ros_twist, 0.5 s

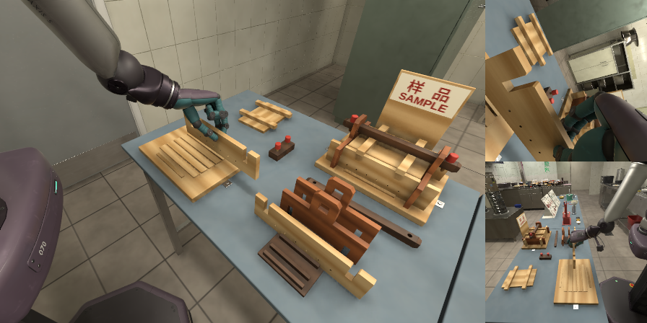R 472 174 159, 34 -38 -86, 88 45 15, 8, tips 15 35 124, 23 57 125, 7 57 125, -10 42 56, -22 42 50. Base. Camera 334 -277 487, 31 68 -67, 91 -41 0

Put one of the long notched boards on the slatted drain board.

twist: {linear: {x: 0.032, y: 0.213, z: -0.066}, angular: {x: -0.01, y: 0.03, z: 0.01}}
gripper: {position: 0.000}
thumb: {thumb_x: 0.000, thumb_y: 0.000, thumb_z: 0.000}
index: {index_x: 0.000, index_y: 0.000, index_z: 0.000}
middle: {middle_x: 0.000, middle_y: 0.000, middle_z: 0.000}
ring: {ring_x: 0.000, ring_y: 0.000, ring_z: 0.000}
little: {little_x: 0.000, little_y: 0.000, little_z: 0.000}
cmd_vel: {linear: {x: 0.000, y: 0.000}, angular: {z: 0.000}}
